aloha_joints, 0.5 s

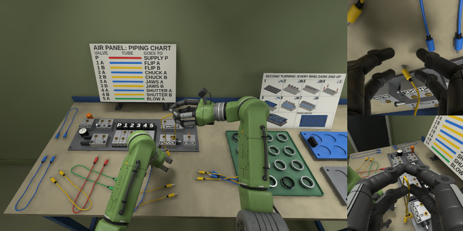R joints 4 -18 77 64 99 -107 70, 546 -4 305, 32 88 -34, 94 -34 0, 0, tips 19 -6 147, 18 7 147, -18 11 149, -18 -2 144. L joints -16 -28 64 77 42 -115 -64, 486 58 58, 29 -17 -94, 49 87 0, 30, tips 18 23 147, 18 -23 146, -18 -23 146, -18 23 146. Torso joints 768. Base. Head 0 46. Camera 114 0 736, 70 0 -72, 0 -100 0
[-0.285, -0.484, 1.110, 1.344, 0.741, -2.001, -1.118, 0.24, 0.018, 0.023, 0.147, 0.018, -0.023, 0.146, -0.018, -0.023, 0.146, -0.018, 0.023, 0.146, 0.072, -0.322, 1.346, 1.118, 1.727, -1.871, 1.219, 0.00, 0.019, -0.006, 0.147, 0.018, 0.007, 0.147, -0.018, 0.011, 0.149, -0.018, -0.002, 0.144, 0.768, 0.000, 0.000, 0.000, 0.000, 0.798]

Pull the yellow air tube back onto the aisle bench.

[-0.285, -0.483, 1.110, 1.344, 0.741, -2.001, -1.118, 0.24, 0.018, 0.023, 0.147, 0.018, -0.023, 0.147, -0.018, -0.023, 0.147, -0.018, 0.023, 0.147, 0.072, -0.322, 1.346, 1.118, 1.727, -1.871, 1.219, 0.00, 0.019, -0.001, 0.145, 0.018, 0.000, 0.144, -0.018, 0.000, 0.144, -0.018, 0.000, 0.144, 0.768, 0.000, 0.000, 0.000, 0.000, 0.798]
